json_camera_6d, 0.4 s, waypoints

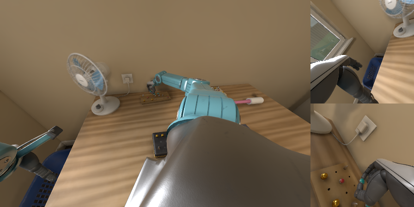R -36 -94 882, -4 71 70, -56 -60 57, 5, tips 18 32 107, 18 60 108, 6 43 68. L -335 185 299, 0 75 67, 93 25 -28, 96, tips 15 12 123, 21 -106 124, 4 -106 125. Base. Head -68 42. Camera 563, 0 -75 -67
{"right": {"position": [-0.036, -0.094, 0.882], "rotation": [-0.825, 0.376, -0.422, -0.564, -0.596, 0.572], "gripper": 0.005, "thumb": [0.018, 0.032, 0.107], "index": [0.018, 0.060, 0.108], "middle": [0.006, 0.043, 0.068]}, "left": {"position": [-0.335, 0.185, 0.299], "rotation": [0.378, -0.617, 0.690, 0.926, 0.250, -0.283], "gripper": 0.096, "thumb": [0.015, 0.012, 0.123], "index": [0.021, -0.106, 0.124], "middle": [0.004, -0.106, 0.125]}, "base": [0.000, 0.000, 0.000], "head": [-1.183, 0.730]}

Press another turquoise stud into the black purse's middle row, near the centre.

{"right": {"position": [-0.018, -0.089, 0.799], "rotation": [-0.642, 0.510, -0.573, -0.766, -0.471, 0.438], "gripper": 0.000, "thumb": [0.019, 0.036, 0.105], "index": [0.019, 0.054, 0.105], "middle": [0.006, 0.043, 0.064]}, "left": {"position": [-0.335, 0.185, 0.299], "rotation": [0.378, -0.617, 0.691, 0.926, 0.248, -0.285], "gripper": 0.096, "thumb": [0.015, 0.012, 0.123], "index": [0.021, -0.106, 0.124], "middle": [0.004, -0.106, 0.125]}, "base": [0.000, 0.000, 0.000], "head": [-1.180, 0.731]}
